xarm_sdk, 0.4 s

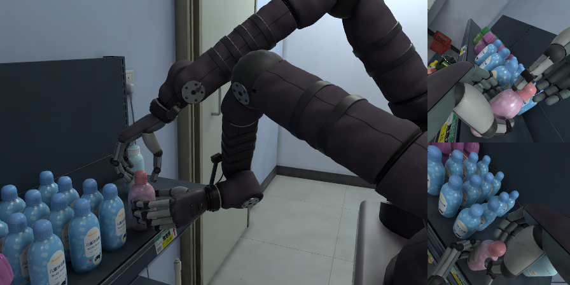R 658 14 1053, 0 0 -100, 92 40 0, 40, tips 15 14 140, 22 69 141, 4 70 141, -12 69 136, -27 72 121. L 658 9 995, 99 10 -11, 10 -99 0, 45, tips 15 -10 140, 21 -70 141, 4 -70 141, -12 -69 136, -27 -67 121. Camera 198 658 1353, 38 -89 -27, -92 -40 0
right.set_servo_cartesian([657.6, 13.6, 1053.3, -179.8, 0.1, 113.6])
right.set_gripper_position(300)
right.move_thumb(14.8, 14.3, 139.6)
right.move_index(21.6, 69.5, 140.8)
right.move_middle(4.0, 69.7, 140.8)
right.move_ring(-12.2, 69.1, 135.7)
right.move_little(-27.3, 71.9, 120.9)
left.set_servo_cartesian([658.2, 9.4, 994.6, -178.7, -84.0, 4.5])
left.set_gripper_position(334)
left.move_thumb(15.4, -9.7, 139.7)
left.move_index(21.3, -69.6, 140.7)
left.move_middle(3.8, -69.7, 140.7)
left.move_ring(-12.3, -69.1, 136.0)
left.move_little(-27.1, -66.6, 120.8)

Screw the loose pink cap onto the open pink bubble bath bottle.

right.set_servo_cartesian([657.2, 10.2, 1056.1, -179.8, 0.1, 151.4])
right.set_gripper_position(293)
right.move_thumb(14.7, 14.4, 139.6)
right.move_index(21.7, 70.2, 140.3)
right.move_middle(4.1, 69.8, 140.8)
right.move_ring(-12.2, 69.2, 135.7)
right.move_little(-27.3, 72.2, 120.9)
left.set_servo_cartesian([658.6, 8.8, 994.4, -177.9, -84.0, 3.7])
left.set_gripper_position(223)
left.move_thumb(14.8, -29.0, 137.6)
left.move_index(20.9, -59.5, 138.4)
left.move_middle(4.2, -63.4, 138.4)
left.move_ring(-12.5, -66.0, 135.4)
left.move_little(-27.1, -66.4, 120.8)
